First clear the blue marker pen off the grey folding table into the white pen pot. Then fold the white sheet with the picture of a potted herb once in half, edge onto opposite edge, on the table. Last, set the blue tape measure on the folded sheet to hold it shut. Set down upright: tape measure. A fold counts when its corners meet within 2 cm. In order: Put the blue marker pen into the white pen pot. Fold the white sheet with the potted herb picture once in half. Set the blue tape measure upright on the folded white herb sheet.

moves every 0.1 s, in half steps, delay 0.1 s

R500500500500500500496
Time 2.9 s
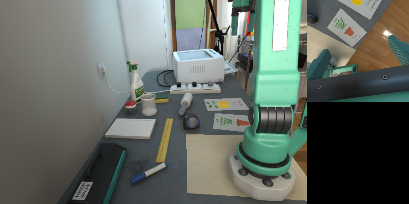C524 R592525462500600500580500559110

R485508491500496500500
R460522477500488500491
R431536463500480500500
R410548451500474500495
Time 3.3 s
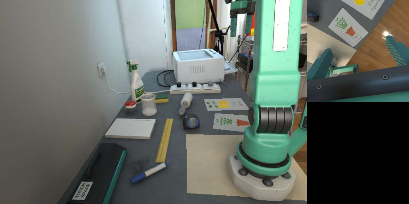C524 R588527460500600500578500563101

R400554445500472500500
R397556441500472500494
R397556441500470500500
R398556439500470500495
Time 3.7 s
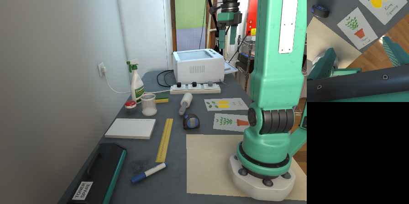C524 R571536451500600500567500575090

R399556437500470500500
R400556436500470500495
R401556434500468500500
R402558432500468500495
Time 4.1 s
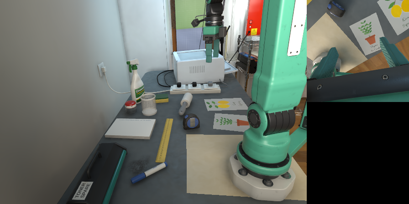C524 R553546440500600500552500586080

R405558429500468500500
R406558427500466500495
R409558425498466499500
R410558423498466499495
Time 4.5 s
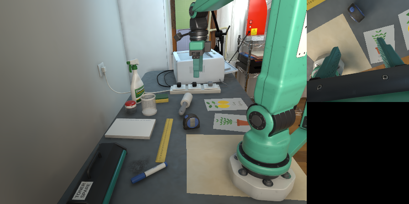C524 R536557427500600500533500594070

R411556421500466500500
R414556420500466500495
R415556416500466500500
R416558415500464500495
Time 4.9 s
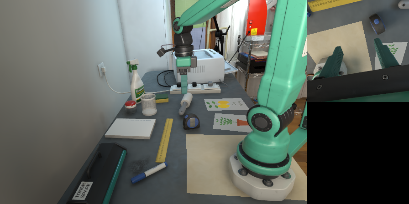C524 R521567414500600500513500599060

R419558414500464500500
R420558412500464500495
R422558411500464500500
R424558407500464500495
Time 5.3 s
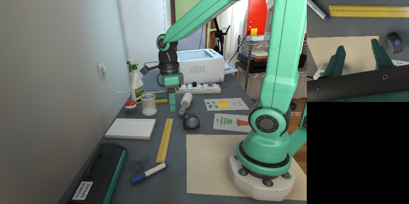C524 R507577398500600500491500600050

R427558406500462500500
R428558404500462500496
R430558403500462500500
R430556403501462503497
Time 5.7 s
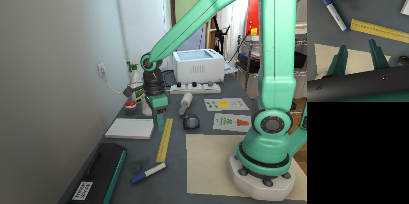C524 R494587382501600500469501595041

R438550411501466503500
R447542425499472502500
R462530449500482500500
R479516475500490500500
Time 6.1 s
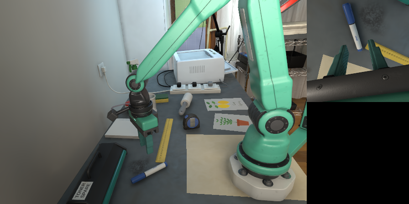C524 R484595367500600500451500587038

R491506491
hold
hold
R498504499
R486522491
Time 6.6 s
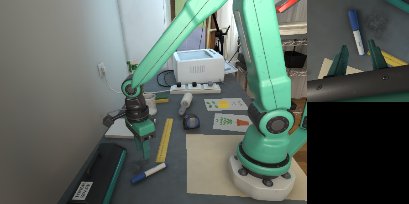C524 R482597365500600500449500586038

R475544484
R464566477
R464576474
R472576480
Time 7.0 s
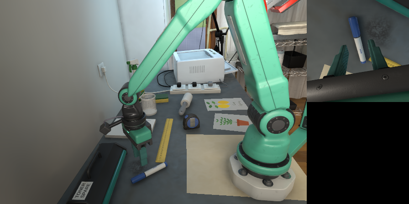C524 R479603363500600500449500586038

R482570487
R492554494
R496538498
R500522500
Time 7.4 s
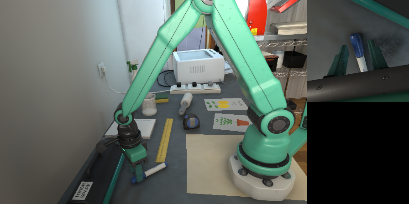C524 R475615360500600500449500586038

R500510500
hold
hold
R500498500500500500462
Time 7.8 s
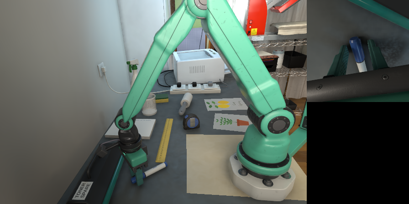C524 R475618360500600500449500586038

hold
R500500500
hold
hold
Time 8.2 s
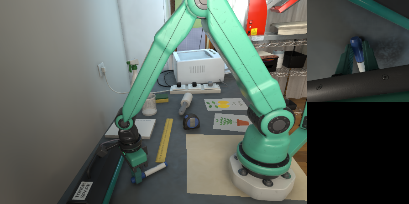C524 R475618360500600500449500586019

hold
R499466502499500502500
R500430504500502504500
R497396516500510513500
R495380529501518521500
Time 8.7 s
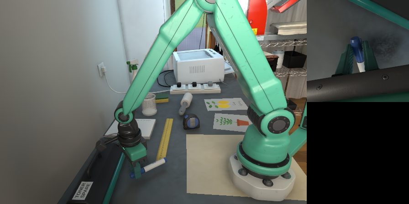C524 R475611360498600500449499586019

R495372540501524527500
R496372547501526531500
R495384557502530534500
R495398568502530534500
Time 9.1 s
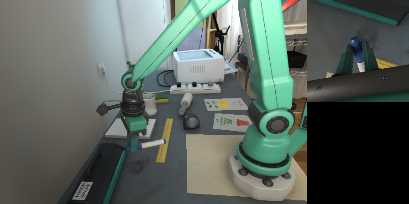C524 R474589367482598502463491592019

R496418580503532532500
R498434590504534530500
R499452601505534531500
R500466608506534529500
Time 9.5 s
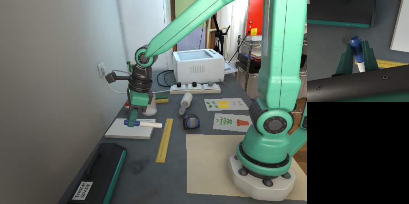C524 R473575380464593509484484598019

R501476615508534530500
R501482620509536528500
R505484622509536528500
R506486624509536528500
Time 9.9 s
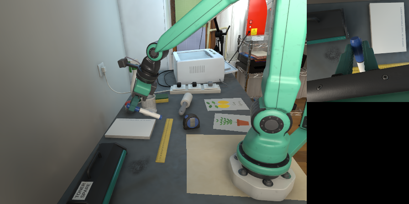C524 R473570400451584522508479597019

R506486624511536529500
R506486624511534529500
R506486624511534529500
R506486624511534529500
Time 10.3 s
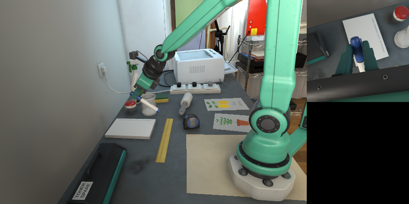C524 R474568420444573538532478592019

R507484627512534532500
R507484627512532532500
R507484627512532532500
R507484627511532534500
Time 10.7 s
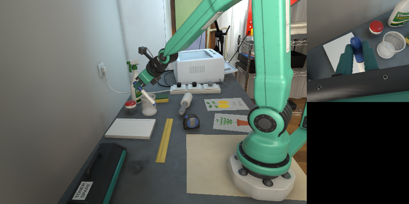C524 R475565442440560554554480582019

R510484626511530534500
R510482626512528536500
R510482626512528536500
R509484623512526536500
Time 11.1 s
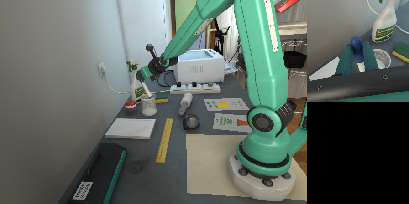C524 R476562464441543568571488569019

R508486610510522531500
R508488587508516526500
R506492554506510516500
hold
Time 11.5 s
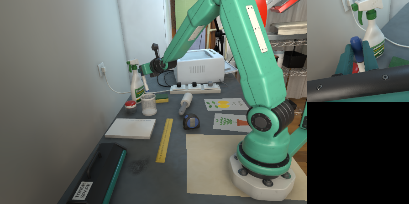C524 R477559482443528577580499560010

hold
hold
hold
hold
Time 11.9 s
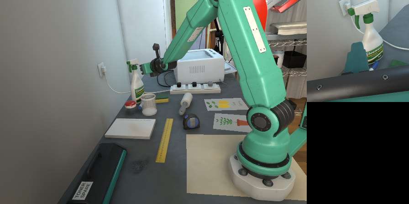C524 R478559483443526578581500559000

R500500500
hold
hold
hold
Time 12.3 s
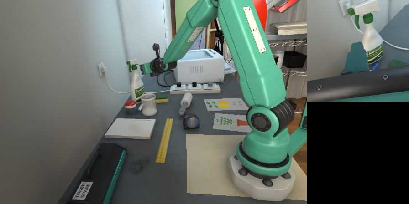C524 R478559483443526578581500559000

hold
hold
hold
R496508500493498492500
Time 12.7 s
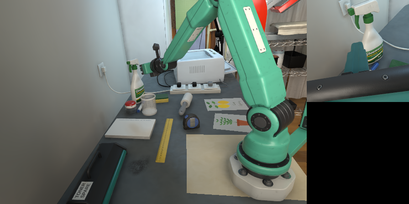C524 R478559483443526578581500559000

R491518500485498484500
R487526500478496476500
R485532500475494473500
R483534499472494469500
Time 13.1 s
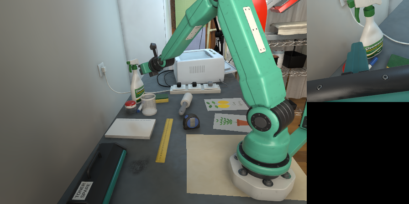C524 R476562484445539574580497560000

R483534499471492469500
R484534497471492469500
R484534497471492469500
R484532497471492469500
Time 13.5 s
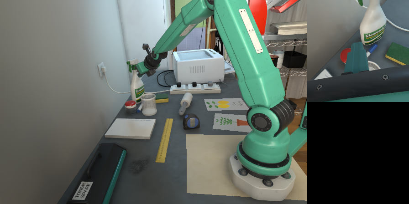C524 R473568483452560563576493564000

R484532497471492469500
R485532495471490469500
R486532496472490469500
R486532496471490471500
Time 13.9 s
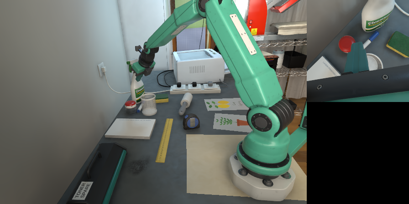C524 R470574483462579548571491570000

R486530496470490470500
R487530494470490470500
R487528494470490470500
R487528494470490470500
